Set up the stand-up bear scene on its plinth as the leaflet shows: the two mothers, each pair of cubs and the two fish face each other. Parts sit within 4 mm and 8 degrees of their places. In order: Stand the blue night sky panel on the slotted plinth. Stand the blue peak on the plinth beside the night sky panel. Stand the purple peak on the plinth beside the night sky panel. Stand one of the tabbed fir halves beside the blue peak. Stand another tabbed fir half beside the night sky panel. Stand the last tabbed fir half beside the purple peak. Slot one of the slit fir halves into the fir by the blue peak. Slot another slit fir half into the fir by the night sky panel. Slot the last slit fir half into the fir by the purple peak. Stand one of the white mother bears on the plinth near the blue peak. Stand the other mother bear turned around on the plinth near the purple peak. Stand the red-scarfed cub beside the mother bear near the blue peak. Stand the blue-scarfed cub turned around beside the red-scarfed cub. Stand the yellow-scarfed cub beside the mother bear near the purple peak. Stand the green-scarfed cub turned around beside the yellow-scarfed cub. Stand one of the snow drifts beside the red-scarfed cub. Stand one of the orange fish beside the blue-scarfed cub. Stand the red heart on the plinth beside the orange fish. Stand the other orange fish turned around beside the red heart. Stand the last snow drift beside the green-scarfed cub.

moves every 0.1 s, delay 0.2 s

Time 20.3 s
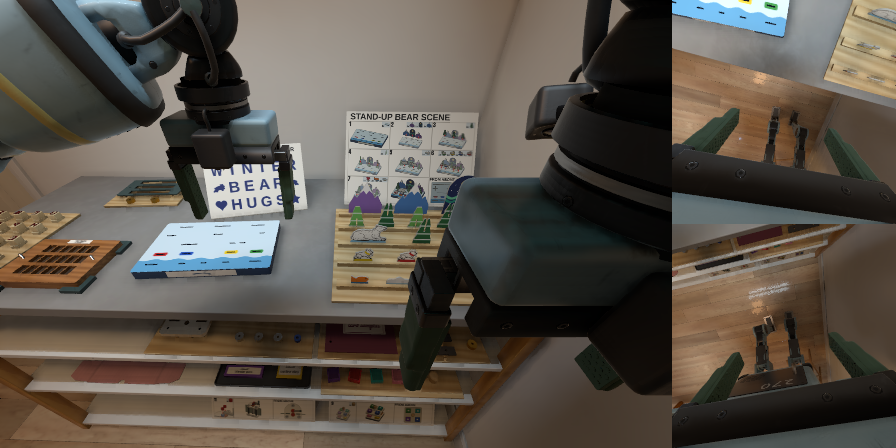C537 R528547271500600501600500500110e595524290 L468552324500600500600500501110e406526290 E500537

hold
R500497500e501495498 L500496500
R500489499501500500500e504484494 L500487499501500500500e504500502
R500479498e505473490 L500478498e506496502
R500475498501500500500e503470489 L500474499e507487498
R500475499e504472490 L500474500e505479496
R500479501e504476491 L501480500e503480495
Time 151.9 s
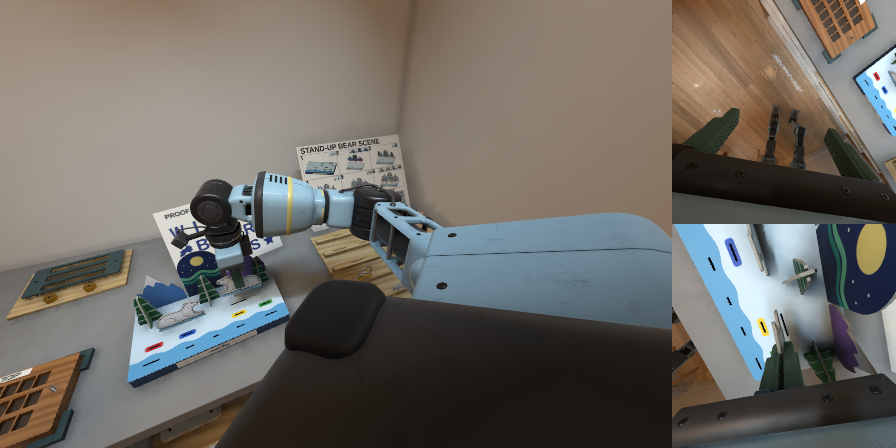C534 R442616355501600500456500590003e519569361 L393557246500600500544500590110e399535177 E437534

R500502500500500500500
hold
hold
R500500500
R500502500
R501504500
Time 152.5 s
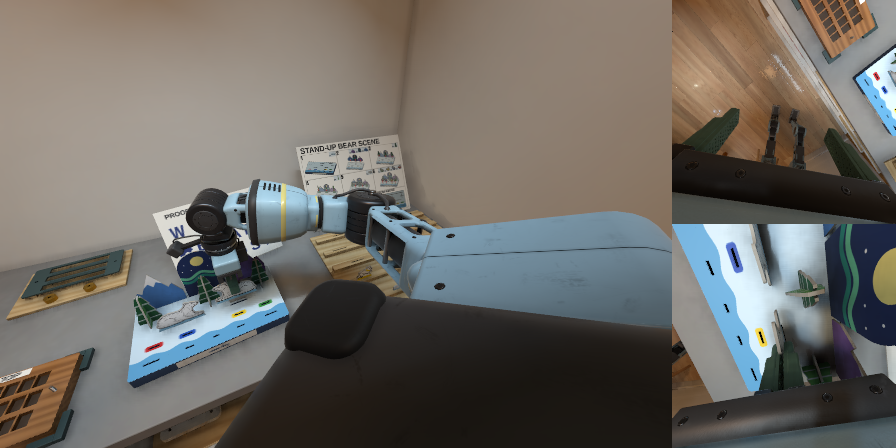C534 R440620355500600500452500588003e517571360 L393557246500600500544500590110e399535177 E437534

R501506500
R500506501
R500505501
R500505500
R500507500
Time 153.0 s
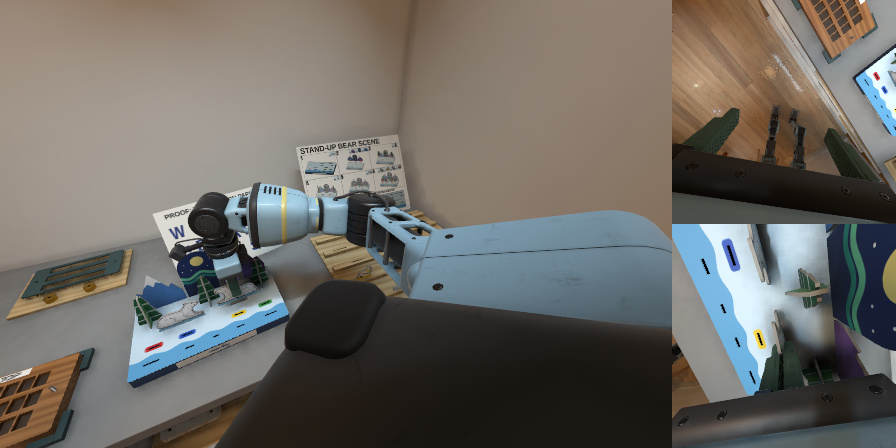C534 R440622355500600500452500588003e517572360 L393557246500600500544500590110e399535177 E437534

R501509500
R501506501
hold
hold
hold
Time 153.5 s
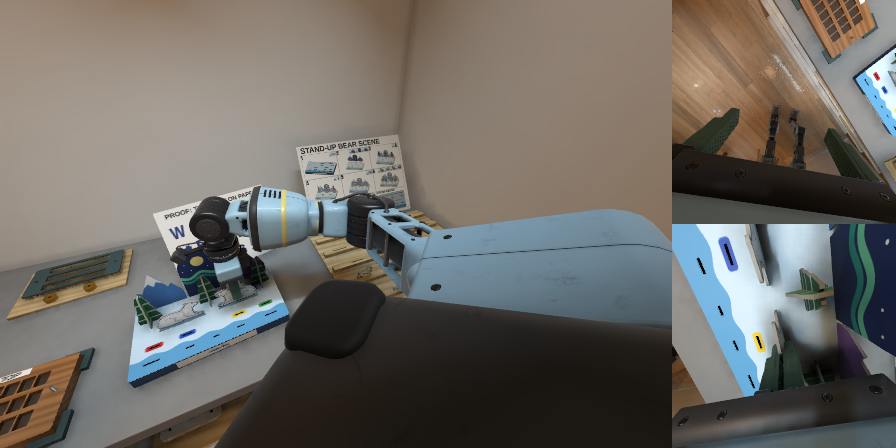C534 R440625355500600500452500588003e517573360 L393557246500600500544500590110e399535177 E437534

R501503501
R500500501
hold
hold
hold
R500500500
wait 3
R500500500500500500517
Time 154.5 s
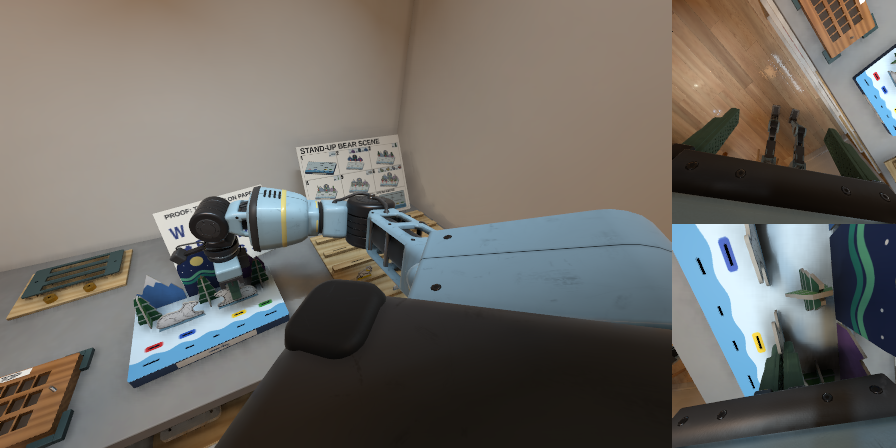C534 R440625355500600500452500588003e517573360 L393557246500600500544500590110e399535177 E437534

hold
hold
hold
hold
R500495500
R501489500
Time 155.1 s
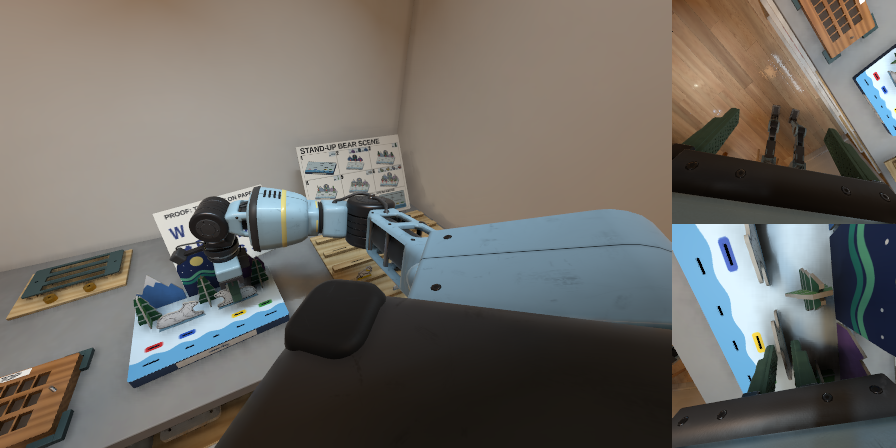C534 R440625355500600500452500588020e517573360 L393557246500600500544500590110e399535177 E437534

R502479501
R504471501
R517471505
R534477510
R545484514500501500500
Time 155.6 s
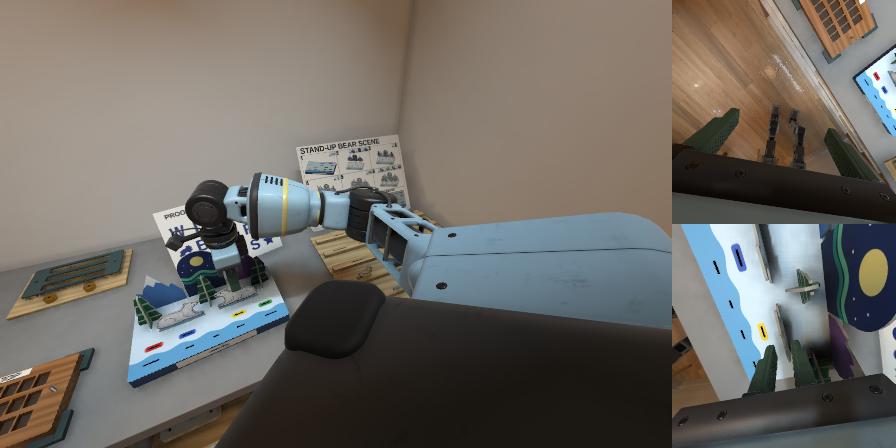C534 R441616355500600500452500588020e518570360 L393557246500600500544500590110e399535177 E437534

R549489515
R550493515500501500500
R550495515
R550497515499501499500
R550498515
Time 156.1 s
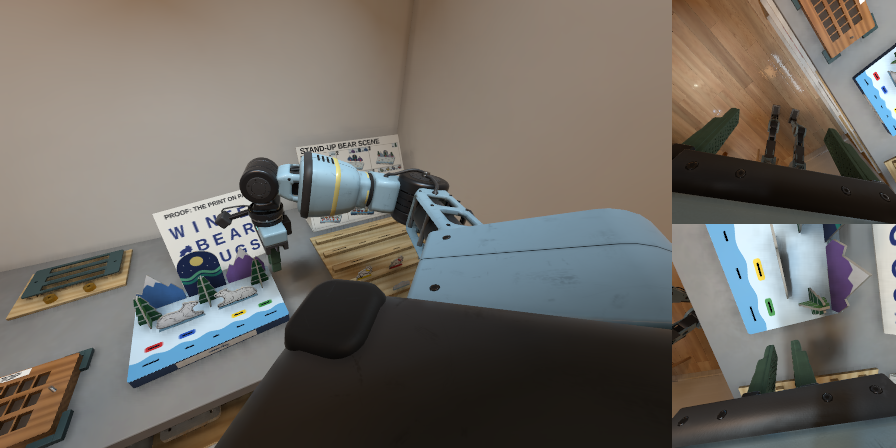C534 R464607362499600500454499589020e541562364 L393557246500600500544500590110e399535177 E437534

R550500515500501500500
R551501515500502500500
R551501515
R550502516500501500500e540473478
R550503516e535477477
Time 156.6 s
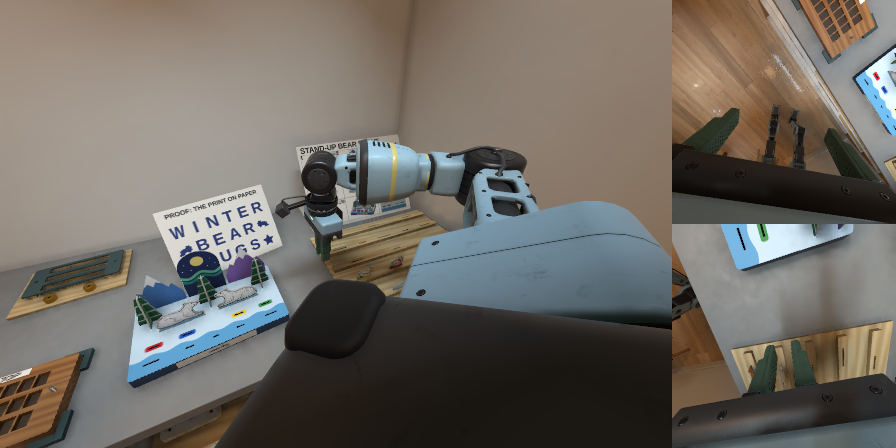C534 R495607372500600500456500590020e569549358 L393557246500600500544500590110e399535177 E437534

R550504515500501500500
R550506516
R550508515500501500500
R547509515500502500500
R543510514
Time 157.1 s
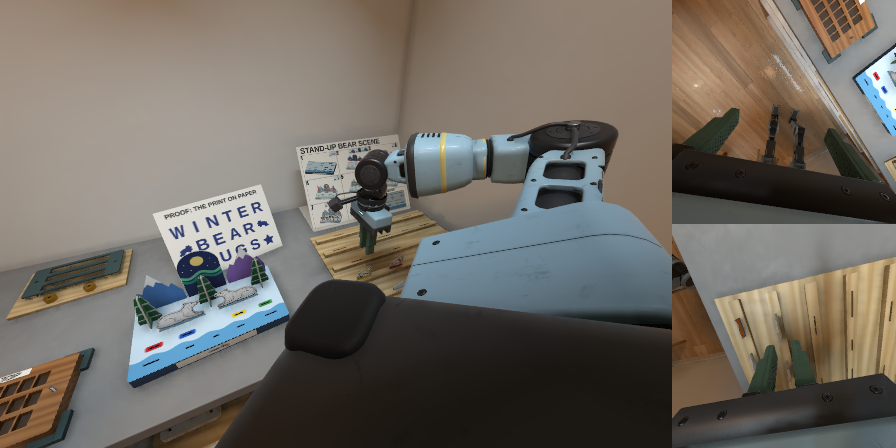C534 R523609381500600500457500590020e587535346 L393556246500600500544500590110e399535177 E437534

R536513511
R529514509e508500492
R518514506
R508514503
R503509501
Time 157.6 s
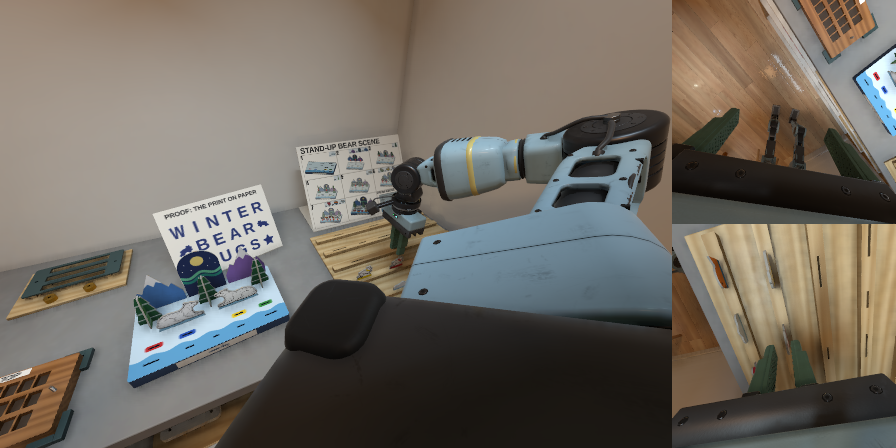C534 R543616387500600500458500591020e595531338 L393557246500600500544500590110e399535177 E437534

hold
R500500500
hold
R500501500500501500500
R499508500
R499518501
R499521502
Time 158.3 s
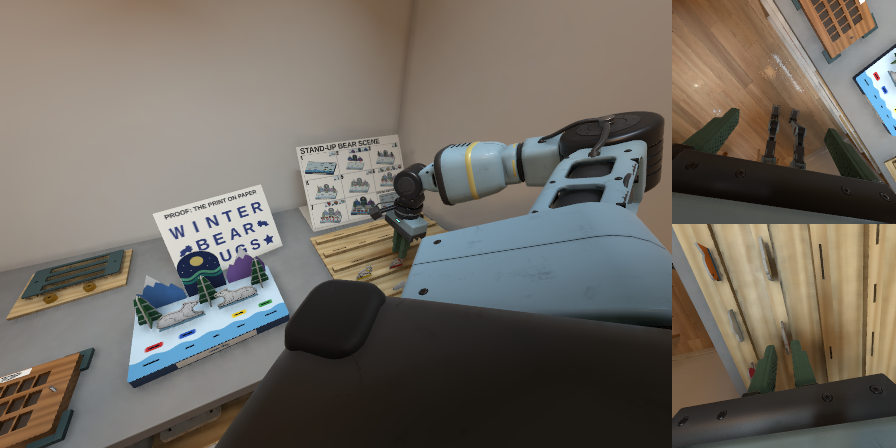C534 R544619387500600500458500591020e595532338 L393557246500600500544500590110e399535177 E437534

R500518501
R500512500501500500500
R500506500
hold
hold
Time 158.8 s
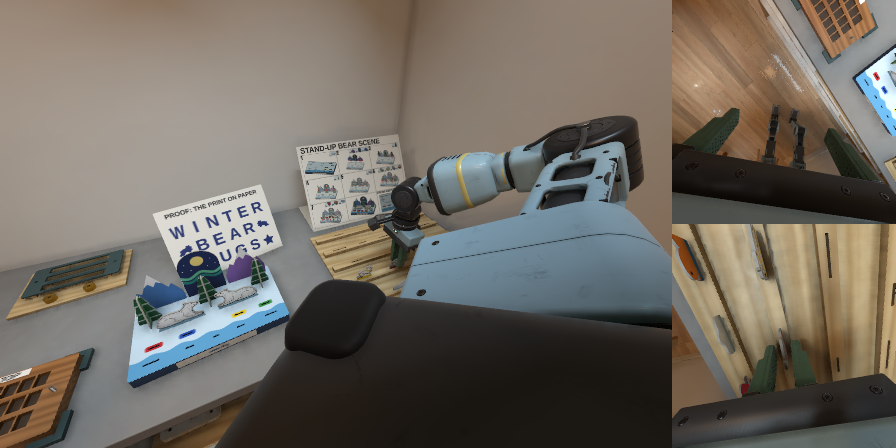C534 R544627388500600500459500591020e592534341 L393557246500600500544500590110e399535177 E437534

R500500500500500500481
hold
hold
hold
hold
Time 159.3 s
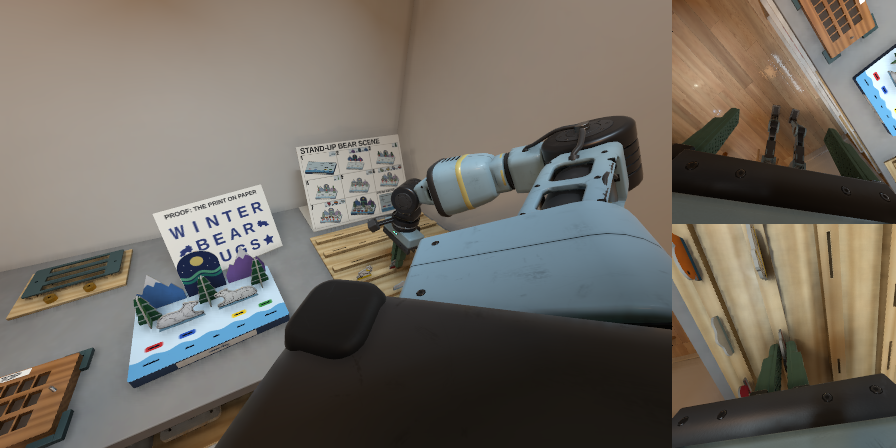C534 R544628388500600500459500591003e592534341 L393557246500600500544500590110e399535177 E437534

R500494500
R499486500
R493479499
R484476497
R469479494499499500500
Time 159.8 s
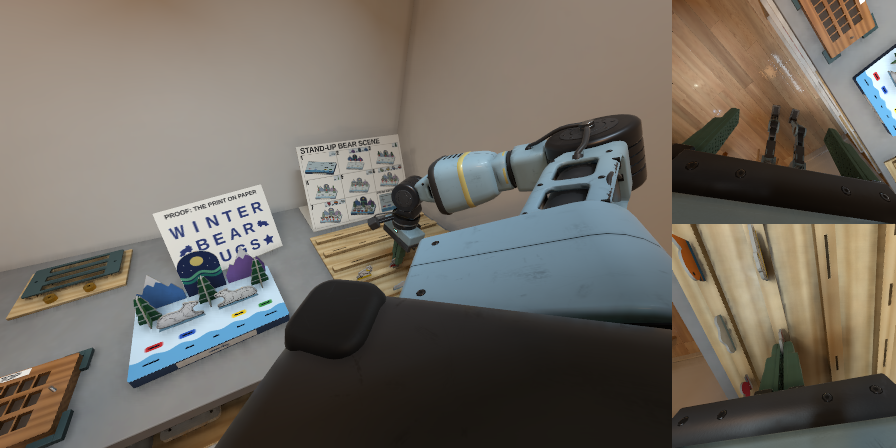C534 R544625388500600501459500591003e593533340 L393557246500600500544500590110e399535177 E437534

R456485491e487511515
R450489490e483516519
R448491489500499500500e479518521
R447493487
R448494486
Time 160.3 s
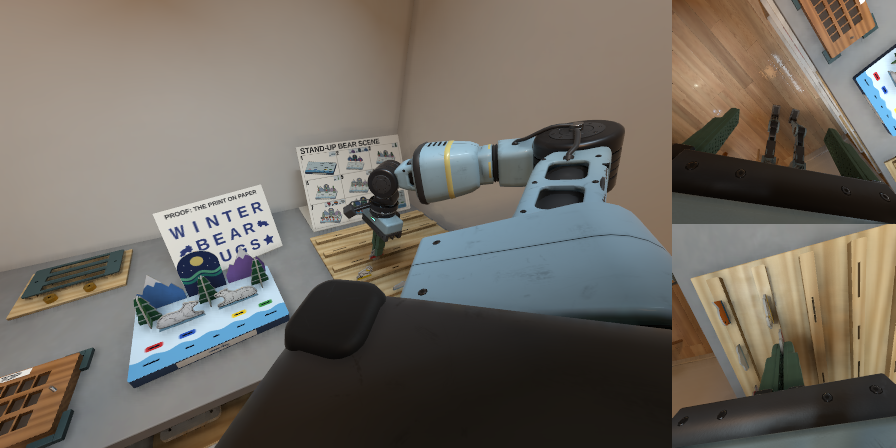C534 R526615384500600500458500591003e588536345 L393557246500600500544500590110e399535177 E437534

R448496485500499500500
R448497484
R448497482500499500500
R449497482
R449498481500499500500
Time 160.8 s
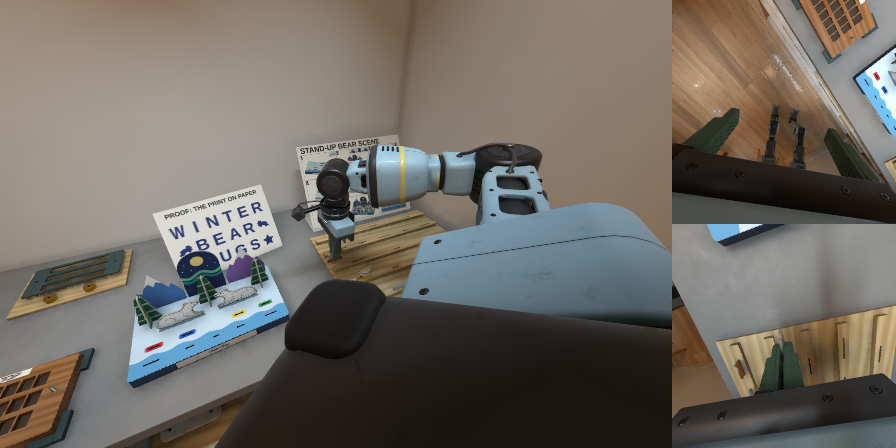C534 R497613376500600500457500590003e571548357 L393557246500600500544500590110e399535177 E437534

R450499480
R450499479
R450500477500499500500e450515504
R451500477
R451500476
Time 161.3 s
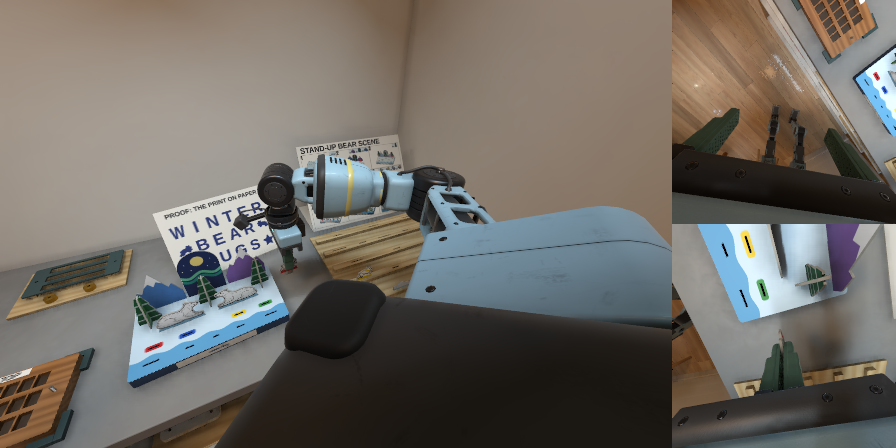C534 R469611365500600500456500590003e546562364 L393557246500600500544500590110e399535177 E437534

R452501474500499500500
R452502473
R453503473
R454504472
R454505471501499501500
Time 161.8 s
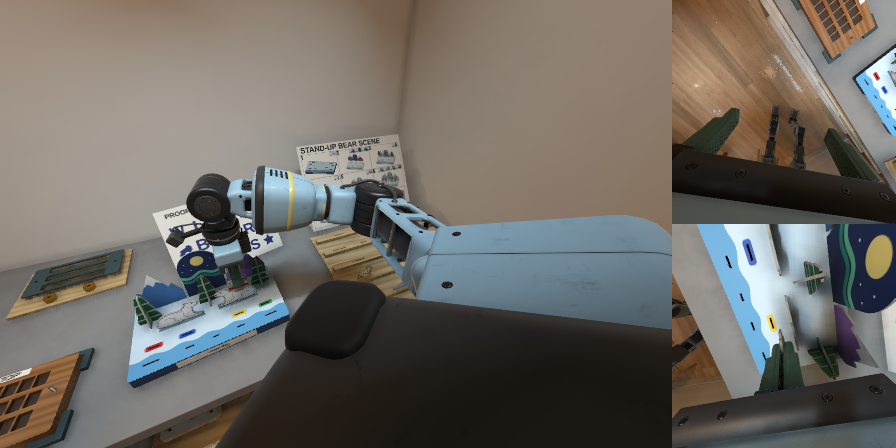C534 R442612351501600500454501589003e517568361 L393556246500600500544500590110e399534177 E437534

R455505471
R457507471500499501500e458499476
R461509472
R467510476
R474513480
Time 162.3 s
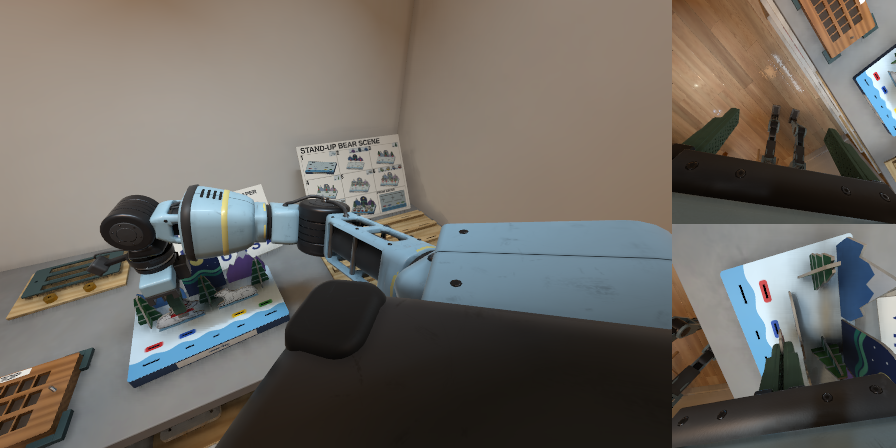C534 R419614336500600500453500589003e492570349 L393556246500600500544500590110e399534177 E437534

R484513488
R493514494
R498510498
hold
hold
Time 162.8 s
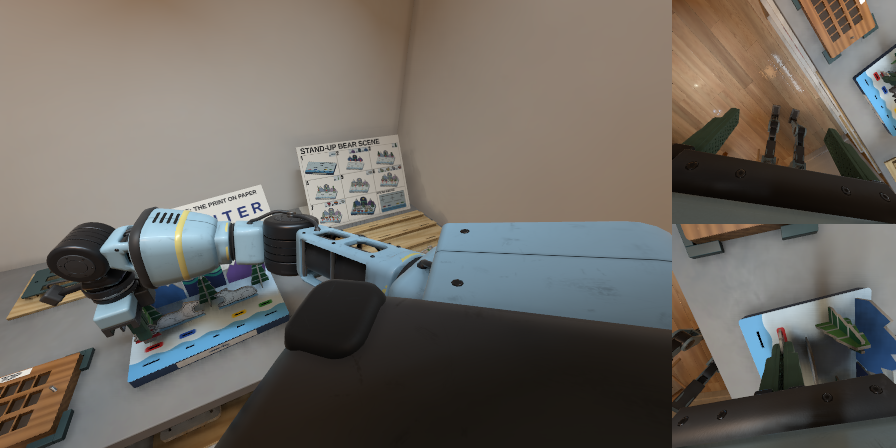C534 R405622326500600500453500588003e481572340 L393557246500600500544500590110e399535177 E437534

hold
R500500500500499500500
R500502500
R500504500500499499500
R500505500
R500505500
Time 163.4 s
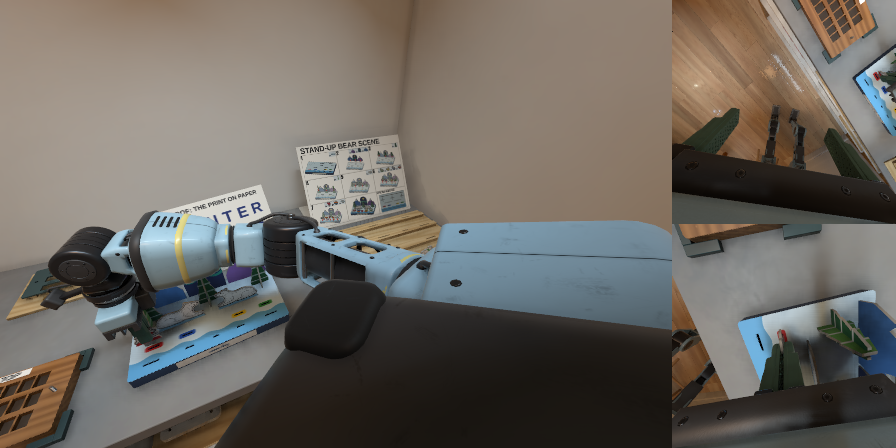C534 R405623326500600500452500588003e481573340 L393557246500600500544500590110e399535177 E437534

R500506499
R501506499
R501506500
R500508500
R500510500
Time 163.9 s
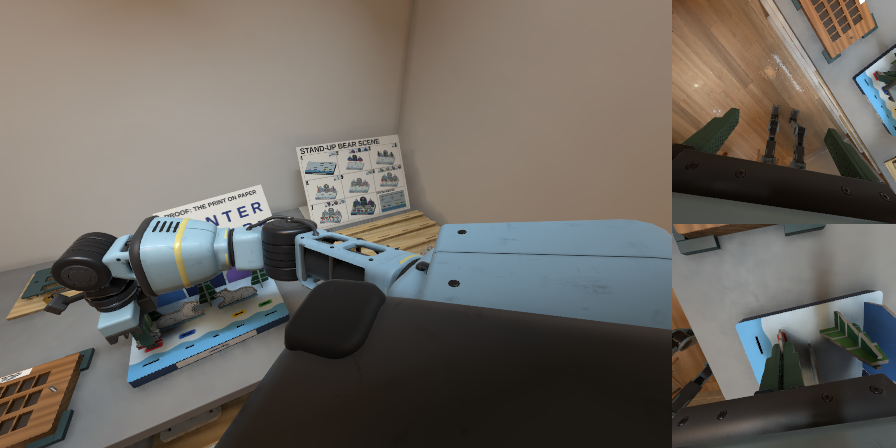C534 R405625325500600500452500588003e480574339 L393557246500600500544500590110e399535177 E437534

R499501501500500500500
hold
R499501500
hold
hold
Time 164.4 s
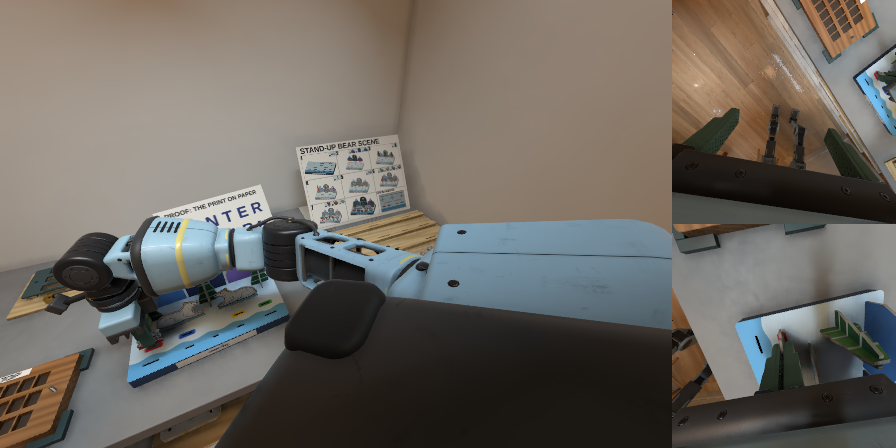C534 R405626325501600500452500588003e481574339 L393557246500600500544500590110e399535177 E437534

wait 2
R499502500
R499504500
R499507500
R499509500
R499511500
hold
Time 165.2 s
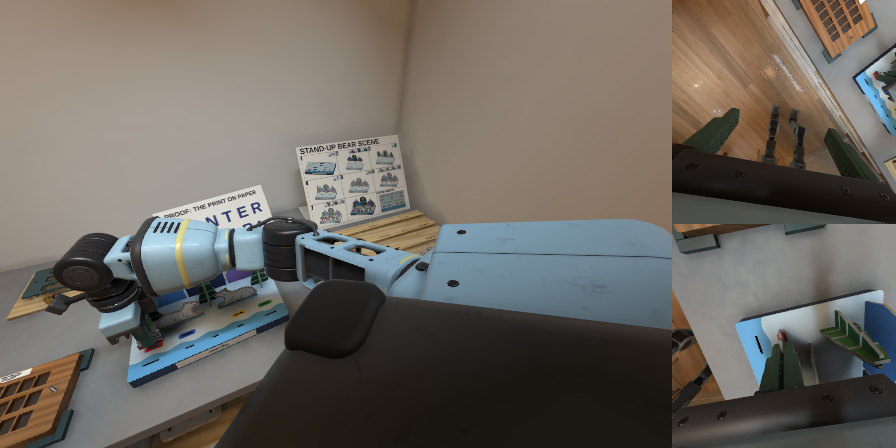C534 R405626326500600500452500588003e480574339 L393557246500600500544500590110e399535177 E437534

hold
R499501500
R499493500
R498486500499500501500
hold
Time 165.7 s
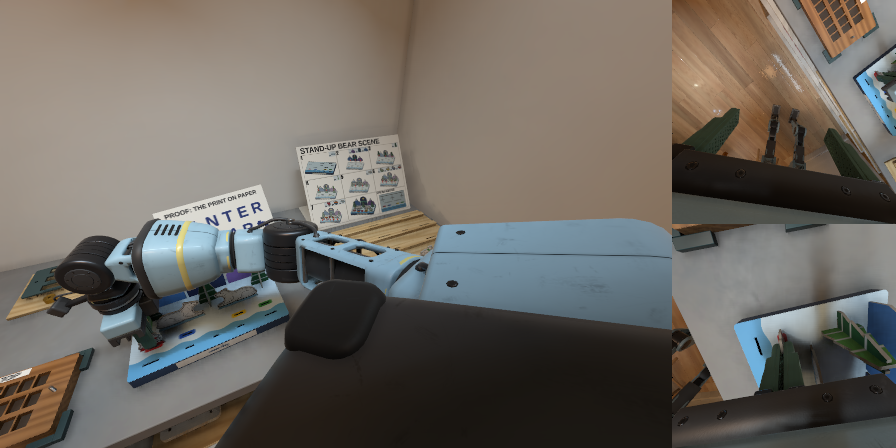C534 R405626325501600500452500588003e481574339 L393557246500600500544500590110e399535177 E437534

R501499500
hold
hold
R500501500
hold
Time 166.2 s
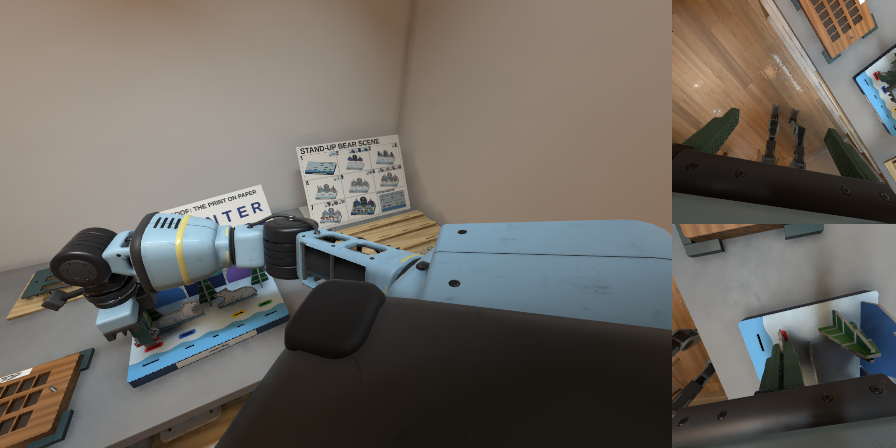C534 R405623325500600499452500588003e481573339 L393557246500600500544500590110e399535177 E437534

R500504501501500499500
R500506501
R500506500500500500500
R500506499
R501506500
R500508500
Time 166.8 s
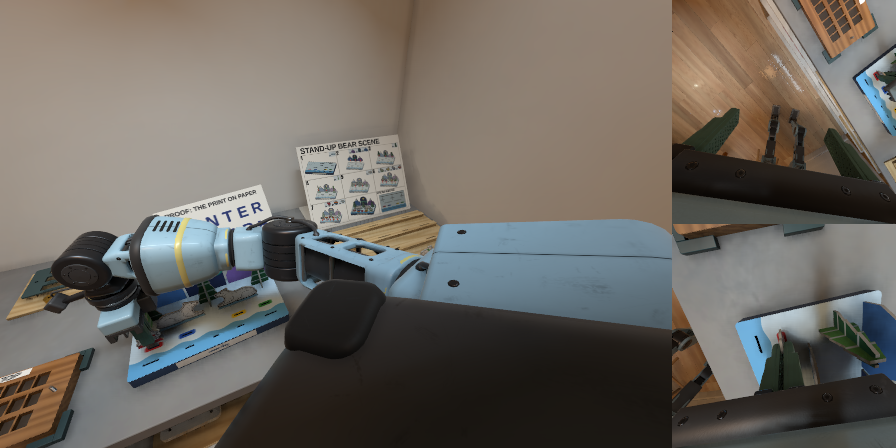C534 R405625326500600500452500588003e481574339 L393557246500600500544500590110e399535177 E437534

R500510500
R499501500
hold
hold
R499499500
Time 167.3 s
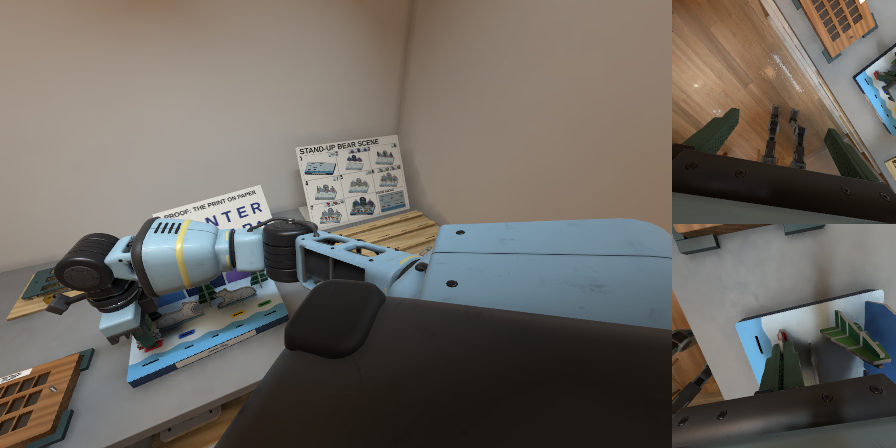C534 R405626326500600500452500588003e480574339 L393557246500600500544500590110e399535177 E437534

hold
hold
hold
R499501500
R499503500
R499506500500501501500
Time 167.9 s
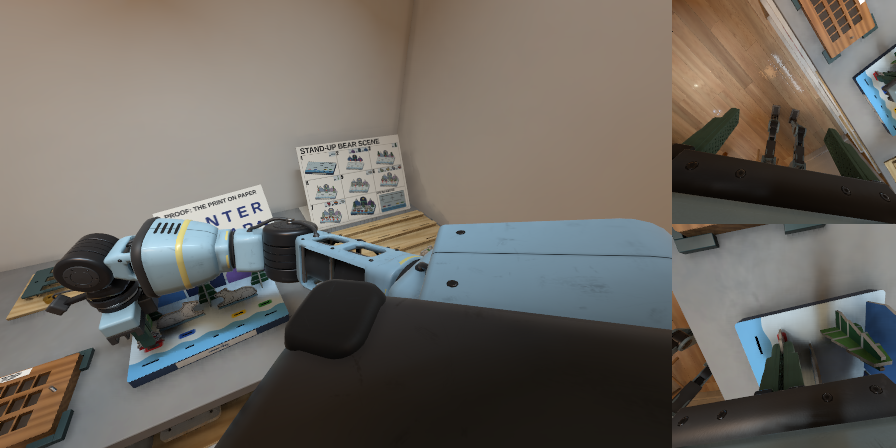C534 R405626325501600500452500588003e480574339 L393557246500600500544500590110e399535177 E437534

R499507500
hold
hold
R500500500
hold
hold
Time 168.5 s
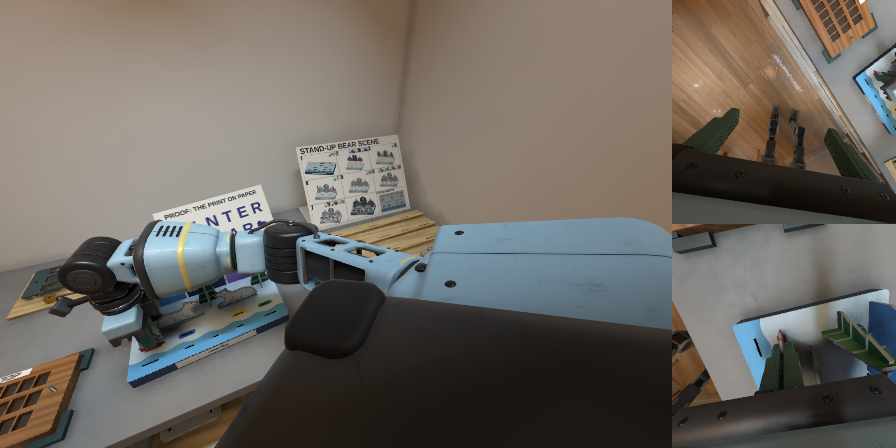C534 R405628325500600500453500588003e481575339 L393557246500600500544500590110e399535177 E437534

hold
R499500500500500500517
hold
hold
hold
hold
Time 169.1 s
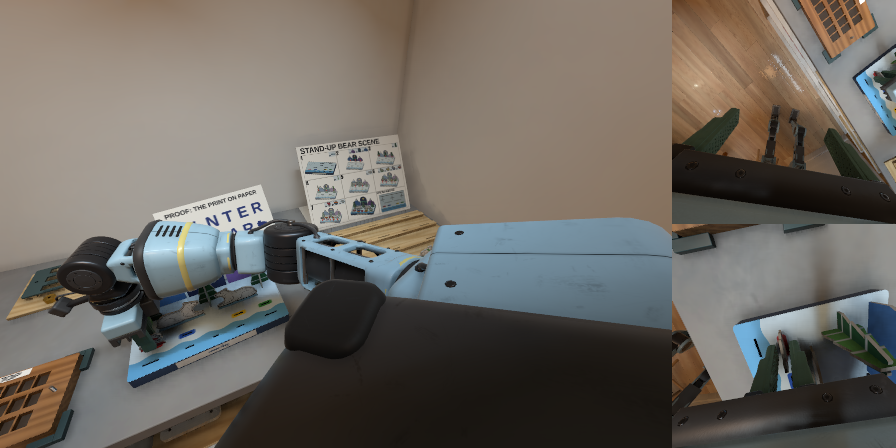C534 R405628325500600500453500588020e481575339 L393557246500600500544500590110e399535177 E437534

R500495500
R500488500
R500478500
R501469500
R512467505500505500500
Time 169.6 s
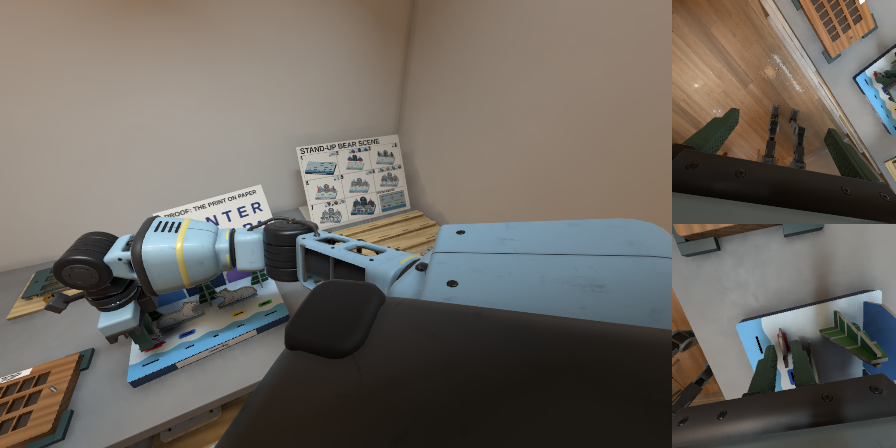C534 R405625325500600500452500588020e481574339 L393557246500600500544500590110e399535177 E437534

R527470512500513500500
R542479519500521499500
R552487523499525499500e547494533
R557493525499528500500e555491534
R557495525499528500500e556494527
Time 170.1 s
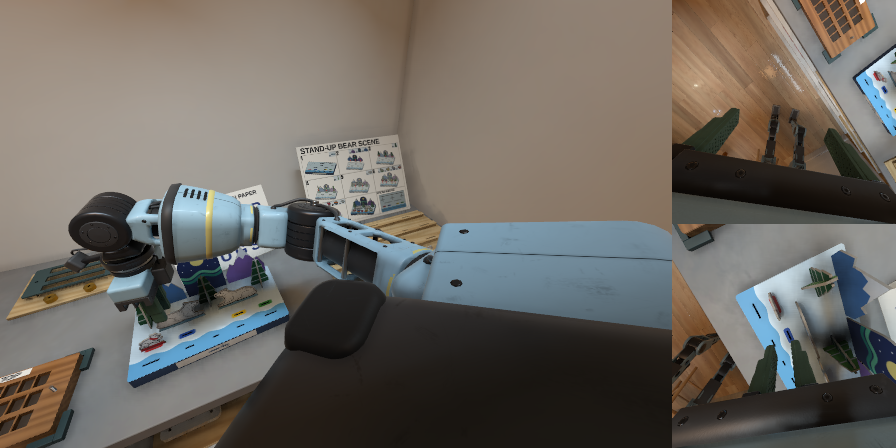C534 R415610330500600501469499595020e489570347 L393557246500600500544500590110e399535177 E437534

R558497525499528499500
R558496525499528499500
R557498525499528499500
R557499526500529499500
R558500526500529499500
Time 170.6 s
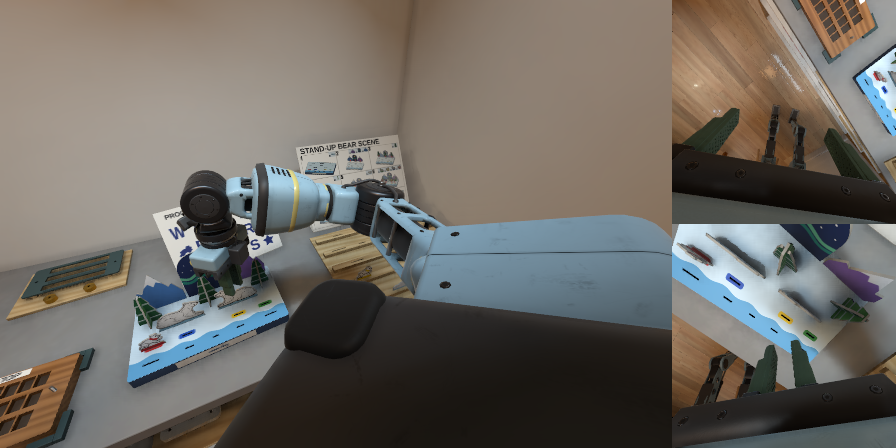C534 R446606344499600500521500598020e520567362 L393557246500600500544500590110e399535177 E437534

R557499525499528499500
R556499525499528500500
R556500525500528500500
R556500525500527499500
R556501525499527499500
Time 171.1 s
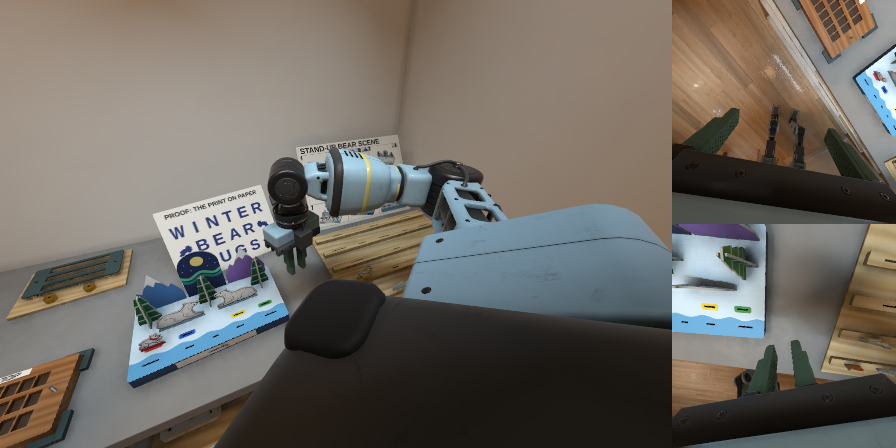C534 R481606360499600500573500569020e555557363 L393557246500600500544500590110e399535177 E437534

R556501525499528500500
R556501525500528500500e541469472
R557502525500528500500
R557502525500528500500
R556502526500528500500
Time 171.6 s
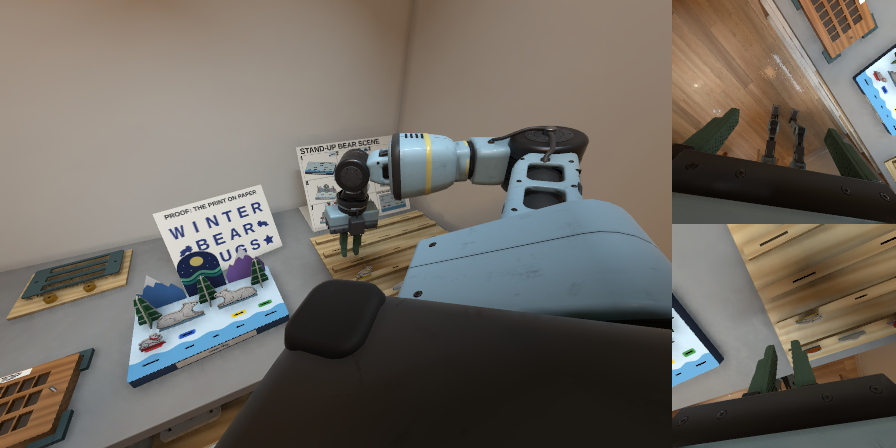C534 R512606374500600500597500522020e582538350 L393557246500600500544500590110e399535177 E437534

R556503526500528500500
R556504525500528500500e516491481
R557504525500528499500e513495484
R556505525500527499500e509497488
R556506526500527500500
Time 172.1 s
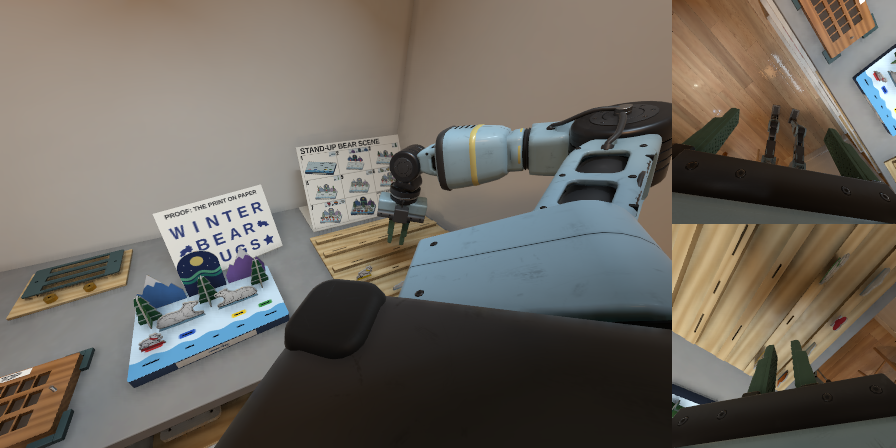C534 R543608388500600500595501469020e595528337 L393557246500600500544500590110e399535177 E437534

R555506526500527500500
R556507525500527500500
R551508523500525500500
R547509521500523499500
R538510517500519499500
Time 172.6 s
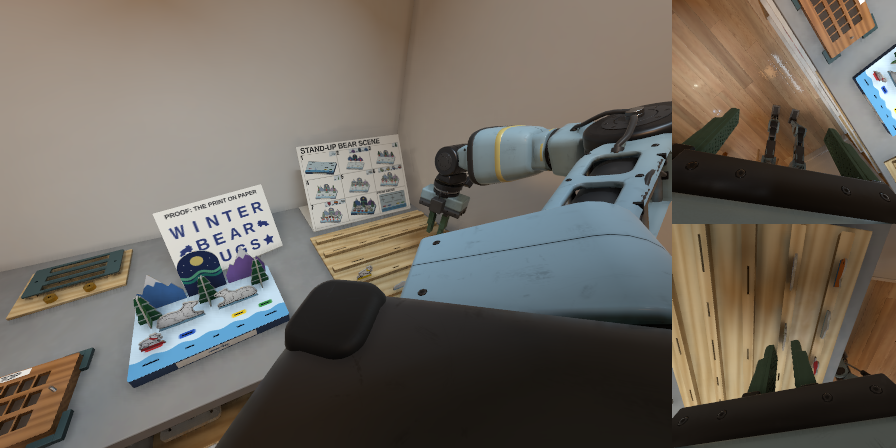C534 R574611402499600500567500426020e598528333 L393556246500600500544500590110e399534177 E437534

R530511514501515500500
R520512510501510500500
R511512505500505499500
R504509502500502499500
R501504501
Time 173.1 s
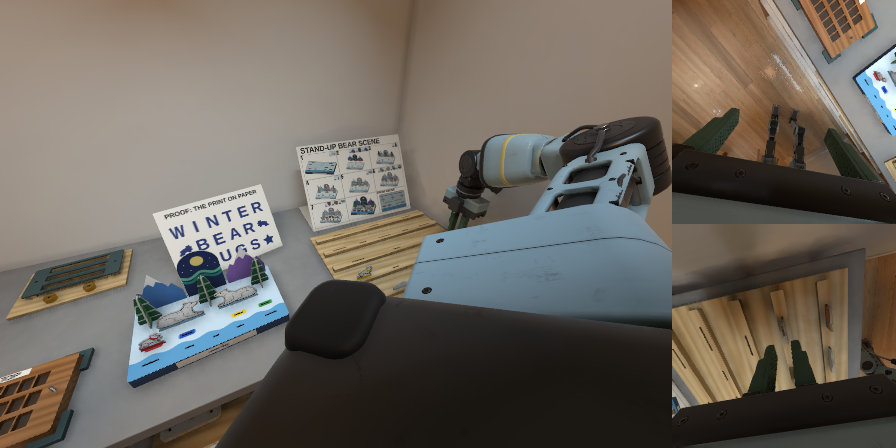C534 R591617409500600500543500410020e596533337 L393556246500600500544500590110e399535177 E437534

hold
R500500500500500500500
hold
R500507499
R500517497
R500521497
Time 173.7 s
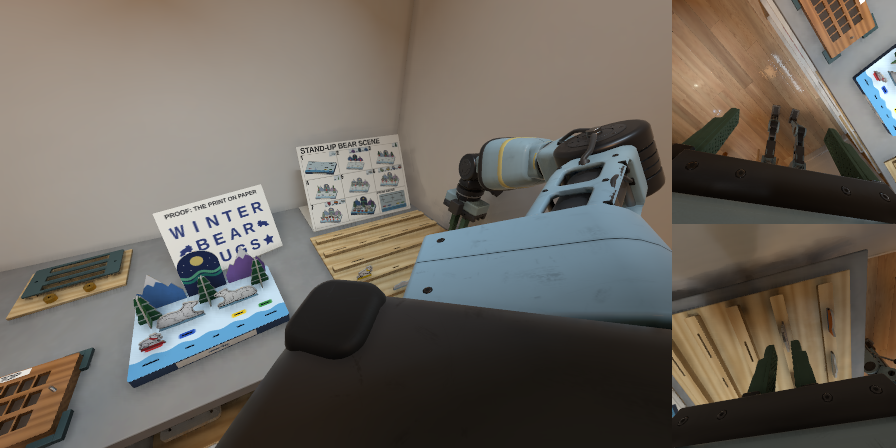C534 R592619410500600500542500409020e596535338 L393556246500600500544500590110e399535177 E437534

R500519499
R500512500
R500506500500500500481
R500502500
hold
